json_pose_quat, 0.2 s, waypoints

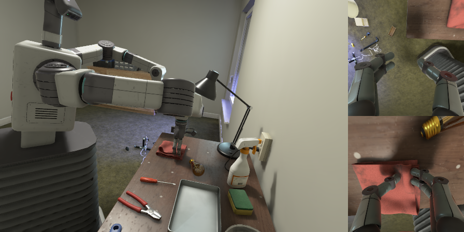R 564 -218 791, -4 -5 -100, -72 -69 6, 21, tips 0 -20 145, 12 18 147, -12 18 147. L 608 99 913, 5 -5 -100, -72 -70 0, 49, tips 0 33 145, 12 -32 146, -12 -32 146. Camera 49 -885 1297, 54 77 -35, 83 -54 9
{"right": {"position": [0.564, -0.218, 0.791], "rotation": [0.029, 0.920, -0.390, -0.009], "gripper": 0.021, "thumb": [0.000, -0.020, 0.145], "index": [0.012, 0.018, 0.147], "middle": [-0.012, 0.018, 0.147]}, "left": {"position": [0.608, 0.099, 0.913], "rotation": [0.015, 0.921, -0.389, 0.033], "gripper": 0.049, "thumb": [0.000, 0.033, 0.145], "index": [0.012, -0.032, 0.146], "middle": [-0.012, -0.032, 0.146]}}

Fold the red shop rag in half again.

{"right": {"position": [0.567, -0.214, 0.791], "rotation": [0.033, 0.920, -0.390, -0.014], "gripper": 0.008, "thumb": [0.000, -0.014, 0.145], "index": [0.012, 0.010, 0.147], "middle": [-0.012, 0.010, 0.147]}, "left": {"rotation": [0.016, 0.920, -0.389, 0.035], "index": [0.012, -0.033, 0.147]}}
